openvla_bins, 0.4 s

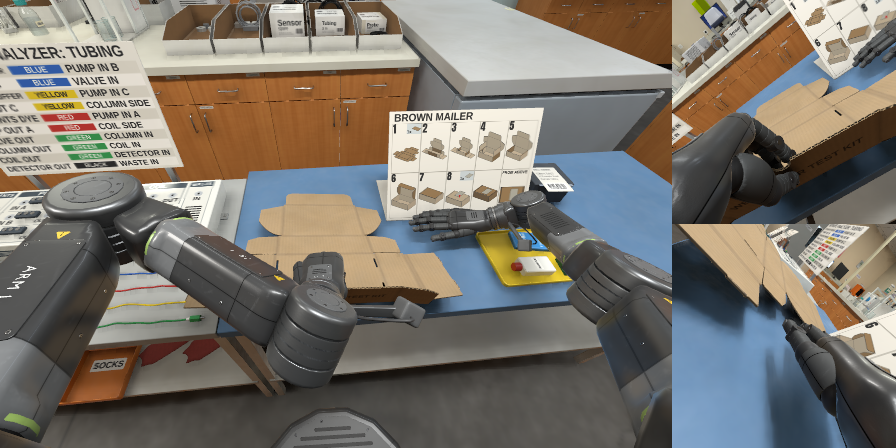R 299 54 770, -32 59 74, -93 -36 -11, 30, tips 56 104 75, 27 144 97, 5 153 102, -18 145 98, -40 121 88. L -4 120 481, 5 54 84, 6 84 -54, 0, tips 17 -37 124, 27 -49 125, 4 -51 125, -13 -49 122, -26 -49 109. Base. Head -3 46. Camera 1398, 0 -67 -74

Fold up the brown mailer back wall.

128 128 128 128 128 128 79 128 128 128 128 128 128 128 128 128 128 128 128 128 128 128 127 125 125 129 139 119 0 128 128 128 128 128 128 128 128 128 128 129 128 129 128 128 128 128 128 128 128
